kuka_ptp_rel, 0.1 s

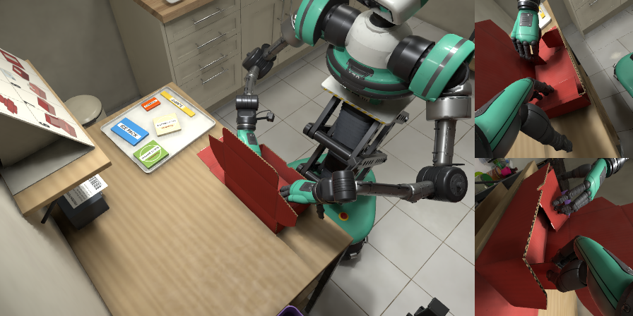R joints 27 36 -29 116 45 -55 -42, 532 -89 872, 56 -1 -83, 28 95 17, 0, tips 15 39 123, 20 52 125, 4 51 125, -12 52 120, -28 49 109. L joints 50 34 -33 97 75 -91 -43, 498 129 894, -1 8 -100, -13 99 8, 96, tips 15 10 123, 21 -103 125, 4 -105 125, -14 -103 122, -28 -102 104. Torso joints 233. Base. Camera 965 362 1785, -41 -44 -80, -71 70 -3

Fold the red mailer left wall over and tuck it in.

L: PTP_REL {A1 0.57, A2 -0.42, A3 -0.15, A4 -1.58, A5 0.83, A6 -0.58, A7 -2.36}
L: SET_ring({ring_x 0.2, ring_y -1.3, ring_z -0.4})
